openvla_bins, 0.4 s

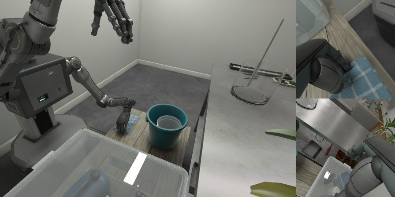R -125 -216 502, -8 83 55, 92 28 -28, 114, tips 18 -13 147, 25 124 148, 5 125 149, -15 125 145, -33 123 122. L -229 256 1270, -8 83 54, 39 -48 79, 10, tips 18 -43 148, 25 -74 148, 5 -67 149, -14 -66 145, -33 -68 130. Camera 950, 8 -83 -55

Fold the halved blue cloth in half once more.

128 128 128 128 128 128 255 128 128 128 128 128 128 128 128 128 128 128 128 128 128 128 128 128 129 128 128 128 16 128 124 128 128 127 128 128 127 129 128 133 128 128 133 128
